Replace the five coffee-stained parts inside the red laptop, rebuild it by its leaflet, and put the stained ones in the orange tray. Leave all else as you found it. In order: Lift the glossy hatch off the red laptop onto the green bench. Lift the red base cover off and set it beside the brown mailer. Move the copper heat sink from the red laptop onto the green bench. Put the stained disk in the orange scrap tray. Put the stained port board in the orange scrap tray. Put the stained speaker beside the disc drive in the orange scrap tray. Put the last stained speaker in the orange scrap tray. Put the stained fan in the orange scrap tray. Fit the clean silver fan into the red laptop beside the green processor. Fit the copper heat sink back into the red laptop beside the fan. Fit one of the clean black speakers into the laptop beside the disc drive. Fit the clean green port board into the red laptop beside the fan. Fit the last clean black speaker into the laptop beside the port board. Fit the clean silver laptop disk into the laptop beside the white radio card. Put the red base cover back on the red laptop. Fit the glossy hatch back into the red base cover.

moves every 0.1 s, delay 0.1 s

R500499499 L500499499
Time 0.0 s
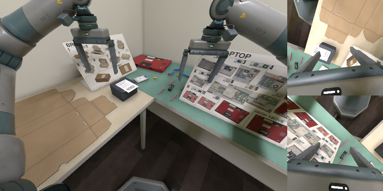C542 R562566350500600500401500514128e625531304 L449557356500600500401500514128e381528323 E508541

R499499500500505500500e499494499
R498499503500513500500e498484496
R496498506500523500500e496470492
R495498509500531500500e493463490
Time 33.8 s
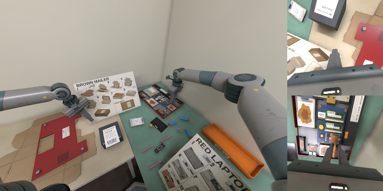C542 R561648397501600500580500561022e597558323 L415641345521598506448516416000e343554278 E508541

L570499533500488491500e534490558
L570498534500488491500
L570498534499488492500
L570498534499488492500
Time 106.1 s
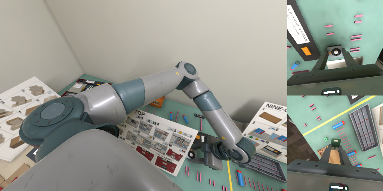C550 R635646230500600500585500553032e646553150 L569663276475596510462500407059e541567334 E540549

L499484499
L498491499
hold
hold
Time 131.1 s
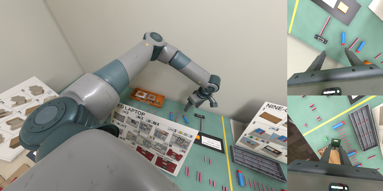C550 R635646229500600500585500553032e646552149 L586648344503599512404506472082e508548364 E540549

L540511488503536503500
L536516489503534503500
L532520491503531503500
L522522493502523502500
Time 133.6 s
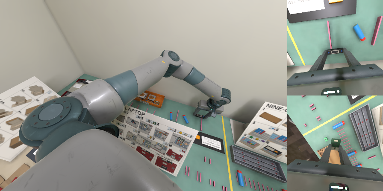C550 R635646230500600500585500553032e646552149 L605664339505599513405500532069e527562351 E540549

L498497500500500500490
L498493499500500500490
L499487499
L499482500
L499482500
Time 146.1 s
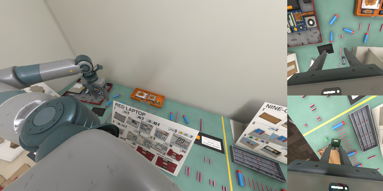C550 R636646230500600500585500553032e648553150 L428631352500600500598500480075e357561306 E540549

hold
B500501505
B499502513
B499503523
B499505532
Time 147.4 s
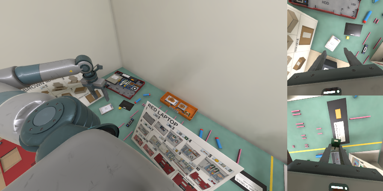C550 R635646230500600500585500553032e646553145 L428631352500600500598500480075e360561310 E540549

B496512581
B496512581
B496512579
B497512577
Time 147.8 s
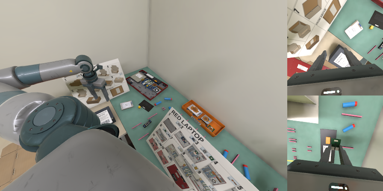C550 R636646230500600500585500553032e646553145 L428632352500600500598500480075e360561310 E540549

R500499499501500500500 B497511573
L500499499 B497510568
B497509562
B497509556
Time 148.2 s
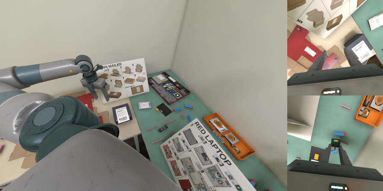C550 R636646230500600500585500553032e647553146 L428632352500600500598500480075e359561309 E540549

B498508549
B498506540
B499504531
B499503522
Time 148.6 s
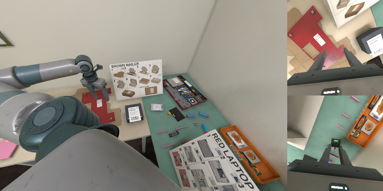C550 R636646230500600500585500553032e647553147 L428632352500600500598500480075e358561307 E540549

B500502512
hold
hold
hold
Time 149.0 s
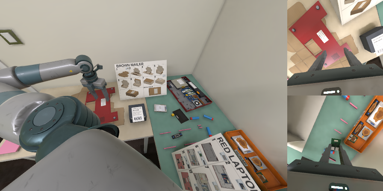C550 R636646230500600500585500553032e648553150 L428631352500600500598500480075e357561306 E540549

hold
hold
R493500522500501500500 L515500500500499500507
R486502545500502500500 L532500500500498500500
R481503564500503500500 L554501501500496500500
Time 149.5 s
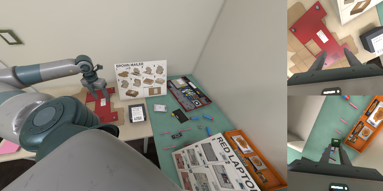C550 R635646232500600501585500553032e648553152 L429631353500600500598500480077e357560308 E540549

R480504569500503500500e521494583 L567502501500494500500
R480503569501503500500e515494581 L574503497500491500500
R479503567501503500500 L575503492500489499500
R478502566501503500500 L575503487500487499500
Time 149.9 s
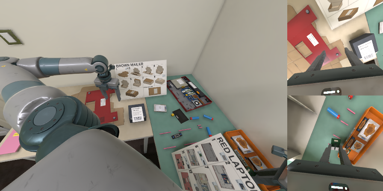C550 R629648254500600500587500550032e656550179 L450632352499600500599501487082e369557330 E540549

R479503566501503500500 L575503484500486499500
R480503567501503500500e494502575 L575504480500484499500
R480503567501503500500 L574505476500482499500e585493558
R479502567501503500500 L572506471500481499500e590495552
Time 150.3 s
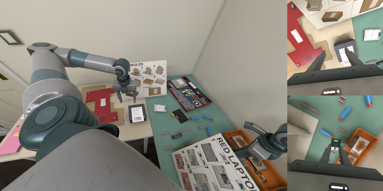C550 R621650277500600499588500547032e656551206 L476634348499600500600501503082e393554355 E540549

R479502566501504500500 L570506468500482499500e595498543
R479502566 L569506466500485499500e596501535
R480503567501503500500 L568507464500488499500e599505526
R480502567501503500500 L568508462500491499500
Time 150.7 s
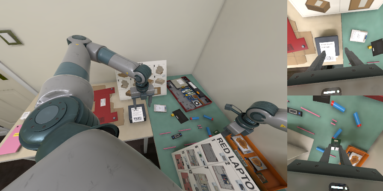C550 R614651300500600499590501543032e650552230 L500637338499600500597501524082e425552372 E540549

R480502567501503500500 L566510460500494499500e598511509
R479502567502503499500 L564513458499496499500e594514501
R480502567502503499500 L562515456e590516494
R479504566501504499500 L559519455499498499500e585519488
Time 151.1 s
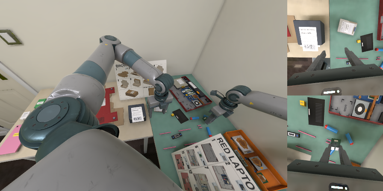C550 R607652324500600499592501540032e639555251 L524640325499600501594501533082e459555376 E540549

R480506566 L555522455
R481511561501503499500 L547523460500499499500
R484514554502503499500 L539523465
R489512535 L531524472
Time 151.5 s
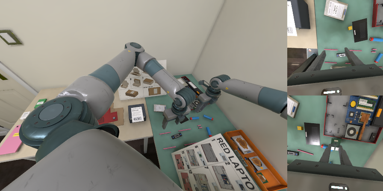C550 R599654347500600499593501536032e623560270 L543648310499600500594501535082e488563371 E540549

L524526477
R500501504 L517525484e520519488
L510522489
L505513495
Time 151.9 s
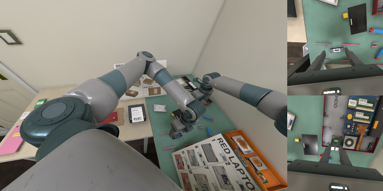C550 R596657356500600500594499534032e615564276 L553657302499600500594501535082e500571365 E540549

hold
L500501500
hold
hold
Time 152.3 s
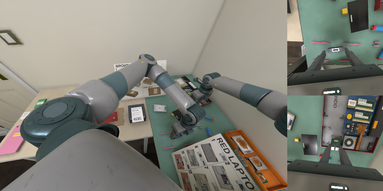C550 R597657356500600501594499534032e615564276 L554660301500600500594500535082e502573364 E540549

hold
hold
R499499503499500501500 L500505500500501500500
R498498506 L501510500500502500500
L501513500
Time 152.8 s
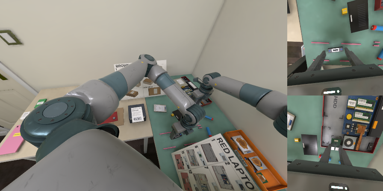C550 R597657357500600500594500534032e615565277 L554661302500600500594500534082e502573365 E540549

R499499502 L500511500
R500499500 L500507499
R500499499 L500504499
hold
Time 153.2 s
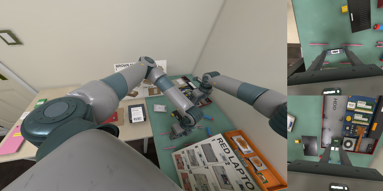C550 R596657358499600500594501534032e613565278 L554665302500600500594500533082e501576364 E540549

hold
hold
L500499499501500500460
L500499499501500500460
L500499499500500500460
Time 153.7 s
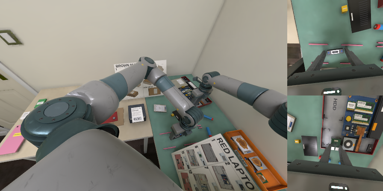C550 R596657358499600500594501534032e613565278 L554665302500600500594500533073e501577364 E540549

L499499499500500500490
L499497499500500500490
L499493499500500500490
L500488499
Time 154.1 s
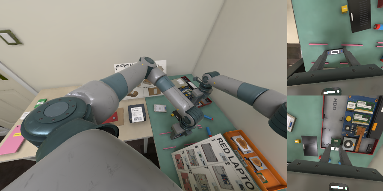C550 R596657358499600500594501534032e613565278 L554665302500600500594500533069e502577364 E540549

L500482499
L500482499e502486502
hold
hold
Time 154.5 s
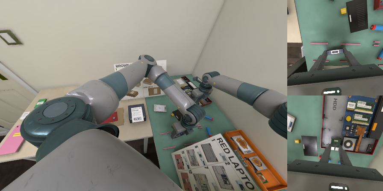C550 R596657358499600500594501534032e613565278 L554660302500600500594500533069e502573365 E540549

hold
hold
hold
L499499498
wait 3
R500507499501499500500
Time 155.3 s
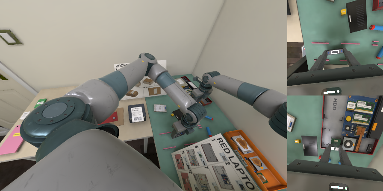C550 R596657358499600500594501534032e613565278 L554659302500600500594500533069e502572365 E540549

R500514499501499499500
R500516499
R499511499
R499506499
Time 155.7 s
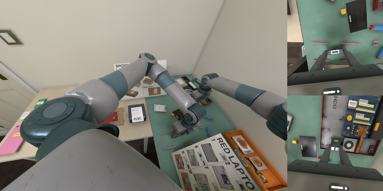C550 R596661358500600500594500535032e612567278 L554659302500600500594500533069e502572365 E540549

R499504499
hold
hold
hold
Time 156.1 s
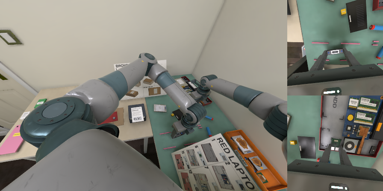C550 R596663358500600500594500535032e612569279 L554659302500600500594500533069e502572365 E540549

hold
hold
R500499499
R500498499
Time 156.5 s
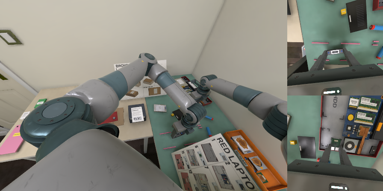C550 R596663358500600500594500535032e611569279 L554659302500600500594500533069e502572365 E540549

hold
hold
hold
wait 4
R500498499501500500515
